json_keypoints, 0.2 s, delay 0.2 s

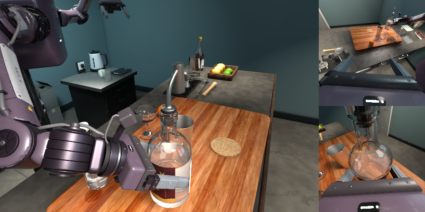R 421 -745 184, 85 12 -51, 13 -99 -1, 92. L 417 86 447, 23 -78 -58, -94 -33 7, 110. Camera 327 -1044 495, 22 86 -47, 96 -27 -4
{"right": {"points": [319.0, -759.1, 245.5, 413.5, -689.5, 184.3, 428.5, -800.4, 183.6]}, "left": {"points": [389.7, 180.1, 516.7, 356.0, 64.9, 451.7, 478.4, 107.7, 442.4]}}

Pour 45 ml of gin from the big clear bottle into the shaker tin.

{"right": {"points": [303.2, -765.7, 258.8, 392.6, -693.4, 197.8, 415.4, -791.5, 198.0]}, "left": {"points": [389.3, 180.1, 516.5, 355.7, 64.8, 451.6, 478.1, 107.7, 442.4]}}
